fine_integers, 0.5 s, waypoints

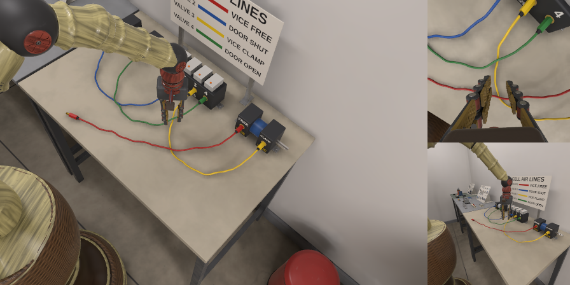R 524 -336 105, 0 -1 -100, 31 -95 1, 30. Base. Camera -144 -573 1115, 52 6 -85, 28 -95 10
52376,-33643,10473,30975,4870,41,3043,0,0,0

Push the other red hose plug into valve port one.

49455,-16225,10397,28282,13633,-65,3043,10,-5,3
